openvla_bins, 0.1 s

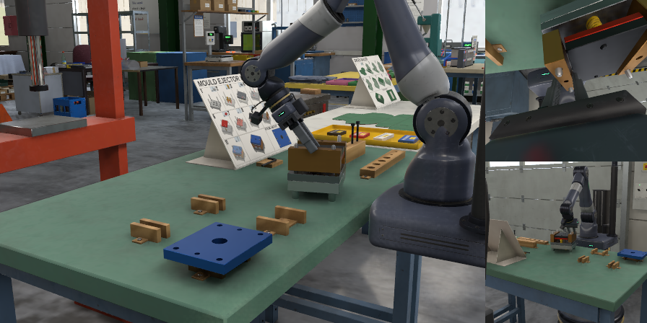R 169 -37 1292, 59 80 2, 28 -23 93, 26. Base. Camera 1252, -1 -97 -23

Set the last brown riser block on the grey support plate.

128 128 128 128 128 128 0 128 128 128
